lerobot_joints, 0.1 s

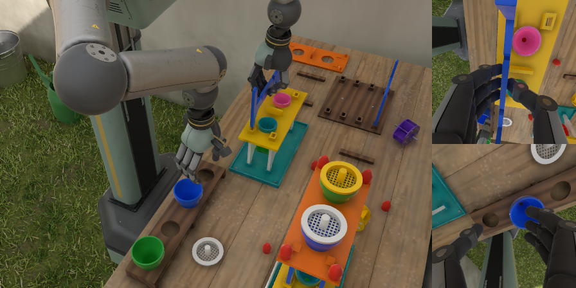R joints 98 53 -126 135 -65 -17 -83, 335 -248 142, 0 0 -100, -35 -94 0, 63, tips 0 -41 145, 23 40 146, 0 40 147, -23 40 147. L joints 103 11 -111 112 -66 11 9, 398 3 217, -10 -1 -100, 100 0 -10, 2, tips 0 11 144, 23 -8 146, 0 -8 146, -23 -8 146. Torso joints 766. Base. Camera 673 -854 943, -31 62 -72, 90 44 -1
{"right_j1.pos": 97.5, "right_j2.pos": 53.4, "right_j3.pos": -125.6, "right_j4.pos": 135.0, "right_j5.pos": -65.3, "right_j6.pos": -17.3, "right_j7.pos": -83.2, "right_grip.pos": 50, "right_thumb_x.pos": 0.0, "right_thumb_y.pos": -41.3, "right_thumb_z.pos": 144.6, "right_index_x.pos": 23.0, "right_index_y.pos": 39.6, "right_index_z.pos": 146.2, "right_middle_x.pos": 0.0, "right_middle_y.pos": 39.5, "right_middle_z.pos": 146.7, "right_ring_x.pos": -23.0, "right_ring_y.pos": 39.5, "right_ring_z.pos": 146.7, "left_j1.pos": 103.2, "left_j2.pos": 11.2, "left_j3.pos": -111.4, "left_j4.pos": 111.6, "left_j5.pos": -66.2, "left_j6.pos": 10.6, "left_j7.pos": 9.2, "left_grip.pos": 1, "left_thumb_x.pos": 0.0, "left_thumb_y.pos": 10.9, "left_thumb_z.pos": 144.2, "left_index_x.pos": 23.0, "left_index_y.pos": -8.3, "left_index_z.pos": 146.2, "left_middle_x.pos": 0.0, "left_middle_y.pos": -8.3, "left_middle_z.pos": 146.2, "left_ring_x.pos": -23.0, "left_ring_y.pos": -8.3, "left_ring_z.pos": 146.4, "t1.pos": 766.4, "forward.pos": 0.0, "left.pos": 0.0, "turn_left.pos": 0.0}

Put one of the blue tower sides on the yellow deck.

{"right_j1.pos": 97.5, "right_j2.pos": 53.5, "right_j3.pos": -125.6, "right_j4.pos": 135.0, "right_j5.pos": -65.2, "right_j6.pos": -17.4, "right_j7.pos": -83.2, "right_grip.pos": 50, "right_thumb_x.pos": 0.0, "right_thumb_y.pos": -40.9, "right_thumb_z.pos": 144.6, "right_index_x.pos": 23.0, "right_index_y.pos": 39.2, "right_index_z.pos": 146.2, "right_middle_x.pos": 0.0, "right_middle_y.pos": 39.9, "right_middle_z.pos": 146.7, "right_ring_x.pos": -23.0, "right_ring_y.pos": 39.5, "right_ring_z.pos": 146.7, "left_j1.pos": 102.7, "left_j2.pos": 10.9, "left_j3.pos": -111.7, "left_j4.pos": 111.4, "left_j5.pos": -65.9, "left_j6.pos": 10.1, "left_j7.pos": 9.1, "left_grip.pos": 0, "left_thumb_x.pos": 0.0, "left_thumb_y.pos": -17.1, "left_thumb_z.pos": 127.2, "left_index_x.pos": 23.0, "left_index_y.pos": 8.0, "left_index_z.pos": 137.9, "left_middle_x.pos": 0.0, "left_middle_y.pos": 9.4, "left_middle_z.pos": 138.1, "left_ring_x.pos": -23.0, "left_ring_y.pos": 10.1, "left_ring_z.pos": 136.9, "t1.pos": 766.4, "forward.pos": 0.1, "left.pos": -0.1, "turn_left.pos": 0.0}
